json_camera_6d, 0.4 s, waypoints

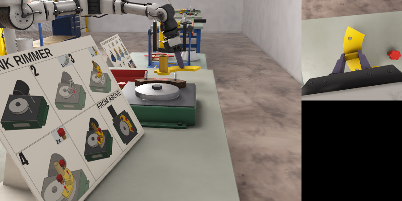R 130 -160 1434, 32 89 31, 5 32 -95, 38. Base. Camera 369, -1 -95 -31
{"arm": {"position": [0.130, -0.160, 1.434], "rotation": [0.946, -0.318, -0.061, 0.046, 0.317, -0.947], "gripper": 0.038}, "base": [0.000, 0.000, 0.000]}

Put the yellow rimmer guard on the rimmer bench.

{"arm": {"position": [0.134, -0.128, 1.459], "rotation": [0.950, -0.308, -0.048, 0.053, 0.312, -0.948], "gripper": 0.000}, "base": [0.000, 0.000, 0.000]}
